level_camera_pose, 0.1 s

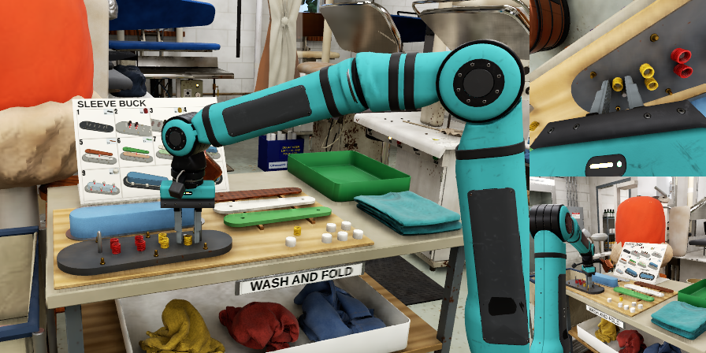R -147 444 1012, 0 100 0, -99 0 -12, 26. Base. Camera 490, 1 29 96, 100 -4 0
R463611503500600500401500488026 B500500500

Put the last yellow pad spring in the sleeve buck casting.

R463610503500600500401500488033
